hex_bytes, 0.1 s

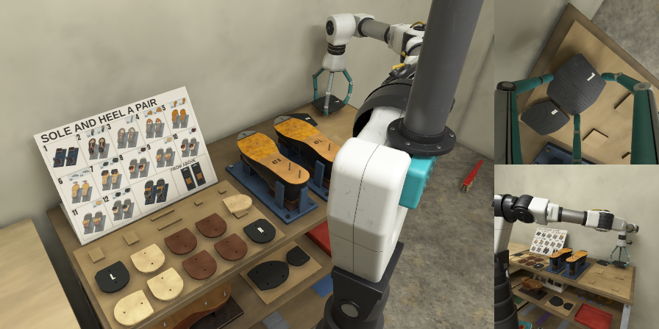R 302 772 1333, 0 100 0, 67 0 -75, 112, tips 0 -60 199, 54 32 200, -55 33 199. Base. Camera 823, 0 62 78, 100 0 0

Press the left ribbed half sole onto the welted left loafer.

7108797727F17FD92271F800800800800800800800800800800800800
